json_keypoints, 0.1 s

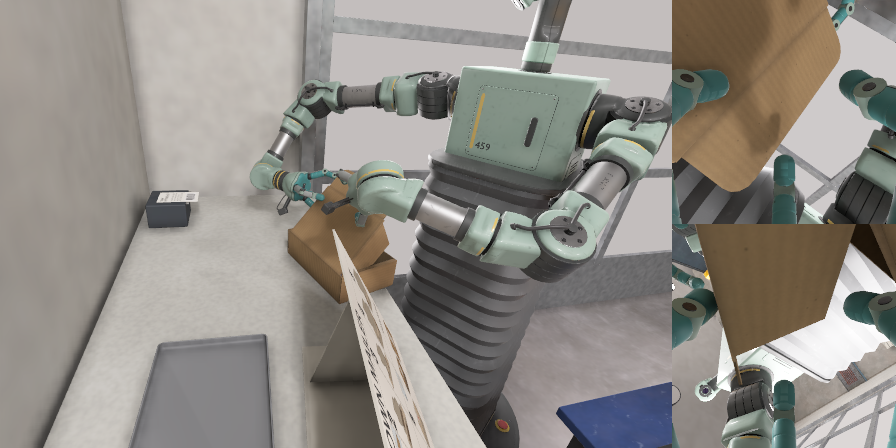R 259 -376 154, -21 98 -3, -95 -21 -25, 89, tips 0 -56 146, 45 26 146, -44 25 147. L 340 -208 235, -66 -63 -42, 40 -76 52, 82, tips 0 49 146, 42 -25 146, -42 -24 146. Base. Camera 988 261 549, -69 -57 -44, -67 74 8
{"right": {"points": [283.4, -493.4, 157.0, 310.4, -364.7, 167.6, 207.0, -387.2, 139.9], "thumb": [0.0, -55.7, 146.4], "index": [44.9, 26.0, 146.4], "middle": [-43.6, 25.3, 146.9]}, "left": {"points": [418.5, -132.0, 285.0, 360.0, -246.1, 261.4, 319.6, -169.1, 208.6], "thumb": [0.0, 49.0, 146.3], "index": [42.3, -24.6, 146.2], "middle": [-42.3, -24.0, 146.3]}, "base": [0.0, 0.0, 0.000]}

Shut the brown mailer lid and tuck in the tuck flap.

{"right": {"points": [274.8, -491.4, 147.8, 309.1, -364.8, 166.8, 202.6, -381.0, 135.3], "thumb": [0.0, -56.6, 146.4], "index": [45.8, 26.3, 146.4], "middle": [-45.5, 26.5, 146.8]}, "left": {"points": [410.5, -162.2, 282.0, 349.5, -273.5, 252.7, 314.7, -194.1, 199.7], "thumb": [0.0, 49.9, 146.7], "index": [42.4, -24.5, 146.1], "middle": [-42.7, -24.7, 146.5]}, "base": [0.1, 0.1, 0.000]}
